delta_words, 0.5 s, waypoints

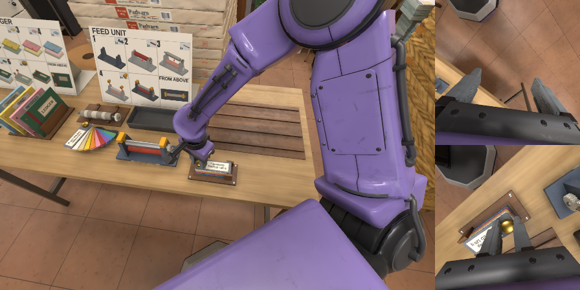R -60 554 304, 1 100 0, -82 0 57, 24. L -516 364 26, 0 100 0, -89 0 -45, 94. Base. Head -27 56. Camera 617, 0 83 56, 100 0 0

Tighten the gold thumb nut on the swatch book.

R right 0 cw 19 close 6 L right 0 B500500500
